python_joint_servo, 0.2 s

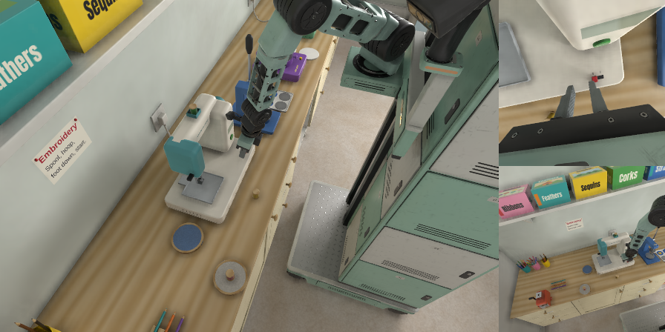R joints -51 57 -11 116 -8 -1 54, 578 163 90, 20 -1 -98, 0 -100 0, 27. Torso joints 778. Camera 313 839 966, 20 -57 -80, -94 -34 0
arm.servo_j([-0.896, 0.992, -0.184, 2.027, -0.136, -0.010, 0.945])
arm.gripper.move(0.027)
torso.move(0.778)

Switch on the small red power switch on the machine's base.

arm.servo_j([-0.886, 1.027, -0.179, 2.003, -0.136, -0.023, 0.940])
arm.gripper.move(0.025)
